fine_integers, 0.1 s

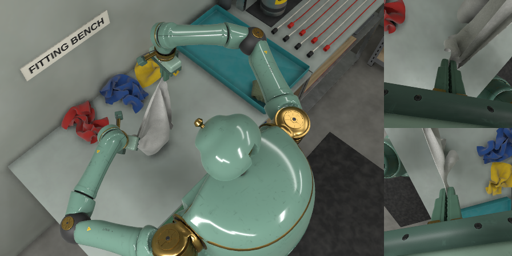R 520 -130 1197, 5 4 -100, 100 -7 4, 2. L 508 80 1011, 20 -38 -90, -87 -50 2, 2. Base. Camera -127 427 2330, 34 -36 -87, -73 -69 1
51999,-12986,119663,22949,21352,927,178,50789,7964,101101,24729,-14210,5520,208,0,0,0

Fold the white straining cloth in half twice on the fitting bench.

51930,-12590,121319,22572,21375,293,0,50474,6723,99840,23393,-15888,5399,0,8,7,2
